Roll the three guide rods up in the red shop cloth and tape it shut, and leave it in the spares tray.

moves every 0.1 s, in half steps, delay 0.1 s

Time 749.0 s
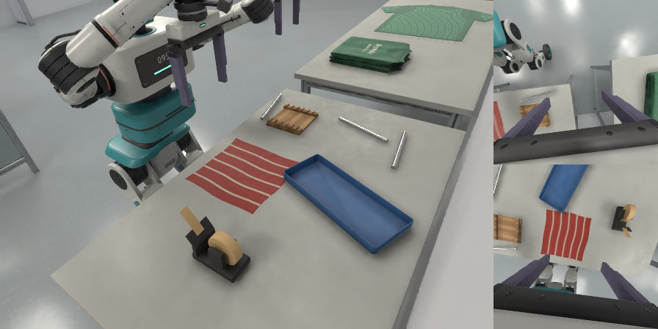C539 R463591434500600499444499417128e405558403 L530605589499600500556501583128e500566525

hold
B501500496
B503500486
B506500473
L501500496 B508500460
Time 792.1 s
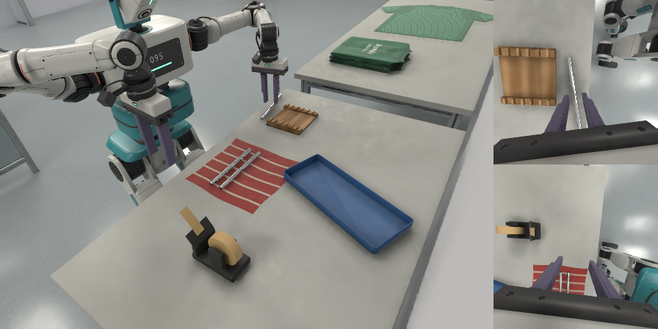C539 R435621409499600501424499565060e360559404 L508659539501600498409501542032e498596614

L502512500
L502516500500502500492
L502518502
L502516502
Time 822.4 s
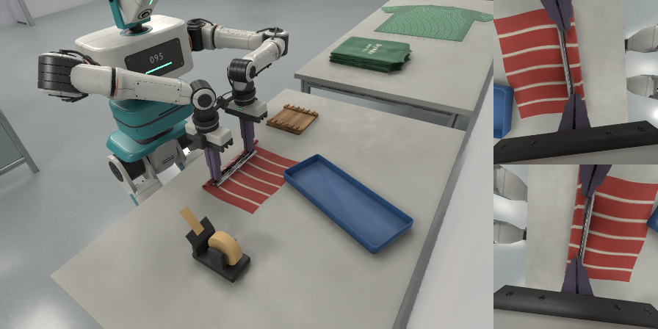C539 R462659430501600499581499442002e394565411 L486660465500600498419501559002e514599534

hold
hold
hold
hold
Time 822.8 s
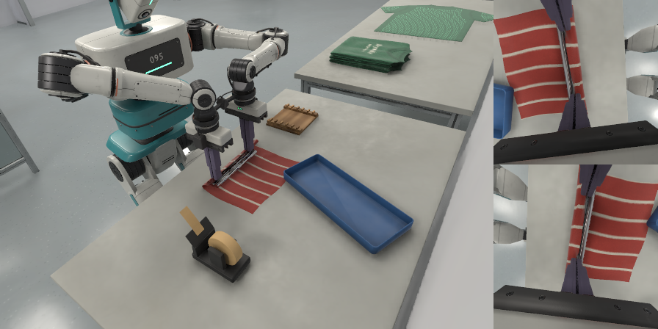C539 R462659430501600499581499442002e394565411 L486660465500600498419501559002e514599534

hold
hold
hold
hold
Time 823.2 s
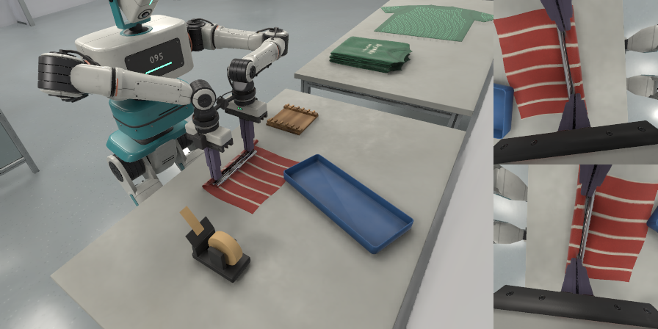C539 R462659430501600499581499442002e394565411 L486660465500600498419501559002e514599534

hold
hold
hold
hold
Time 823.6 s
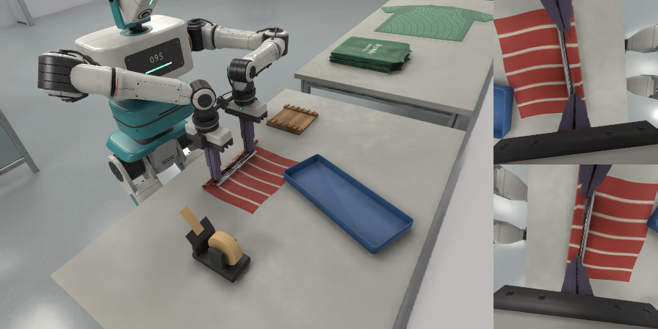C539 R462659430501600499581499442002e394565411 L486660465500600498419501559002e514599534

hold
hold
hold
hold
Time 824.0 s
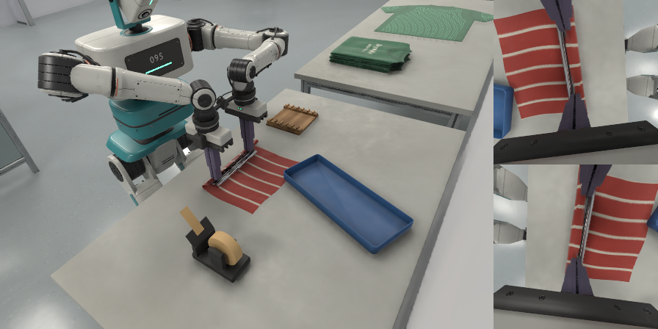C539 R462659430501600499581499442002e394565411 L486660465500600498419501559002e514599534

hold
hold
hold
hold
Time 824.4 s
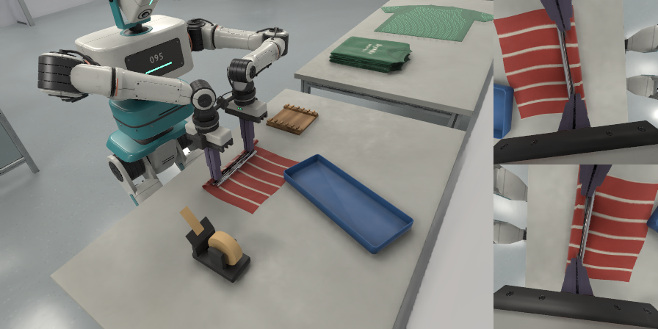C539 R462659430501600499581499442002e394565411 L486660465500600498419501559002e514599534

hold
hold
hold
hold
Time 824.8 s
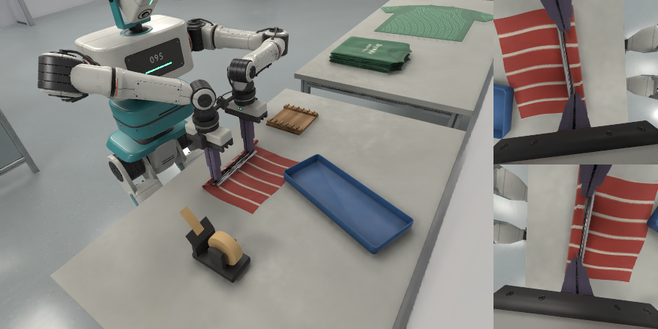C539 R462659430501600499581499442002e394565411 L486660465500600498419501559002e514599534

R500500500500500500514 L500500500500500500507
R500500500500500500507 L500496500
R500500500500500500512 L500494500500500500512
R502500500 L502494500
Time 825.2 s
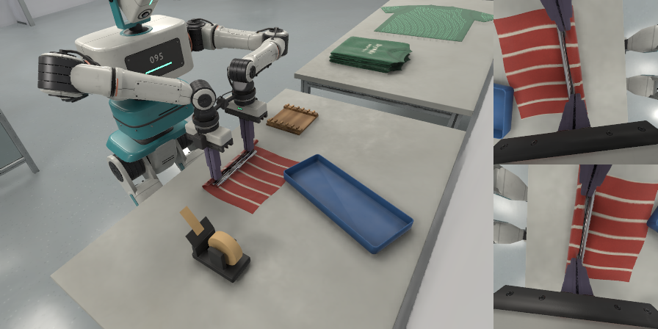C539 R462659430501600499581499442002e394565411 L486659465500600498419501559002e514599534

R504498498500500500509 L504498498500500500503
R505496495 L506498497
R505494495 L507496495
R505494495 L507494495
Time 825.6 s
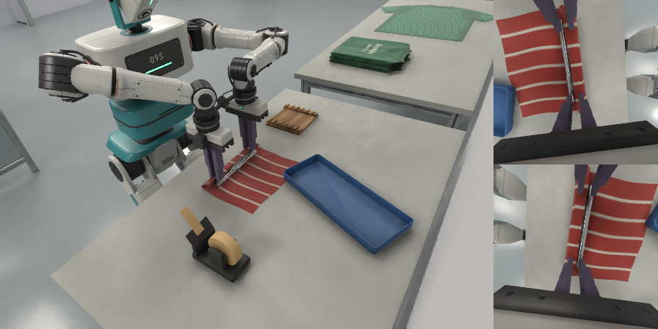C539 R462658429501600499581499441016e395565411 L487658464500600498419501559016e514599534

R507494493 L507496493
R509494493 L509496493
R511496494 L509494493
R509496495 L507494495
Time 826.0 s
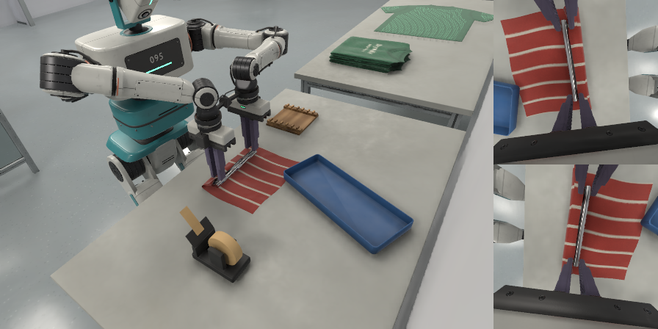C539 R464657428501600500581499441016e395565411 L489657463500600499419501559016e514598533

R505494495 L505494495
R502492498 L504492498
R500492498 L502490500
R500494498
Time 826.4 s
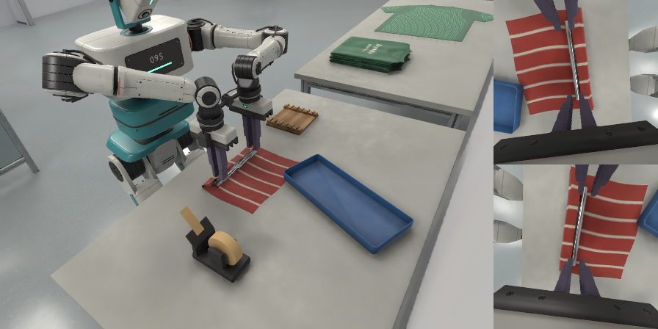C539 R465656427501600500581499442016e396565412 L490656462500600498419501559016e513598532

hold
hold
hold
R498502502500500500503 L496502502500500500503
R495502507500500500494 L493502505500500500494
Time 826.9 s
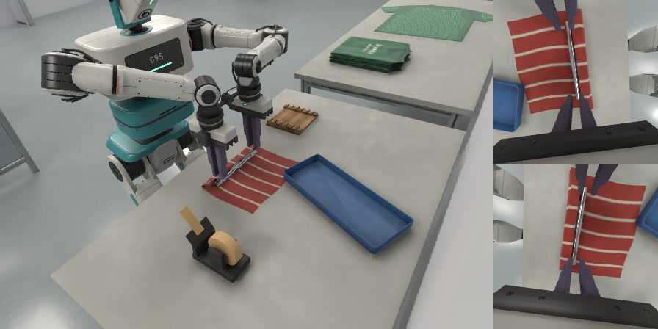C539 R465655427501600499581499442016e396565412 L490655462500600498419501559016e513597533

R489502509 L489504507
R485502510500500500492 L487504510502500502492
R483504510 L487504512
R483504510500500500493 L485504512500500500481
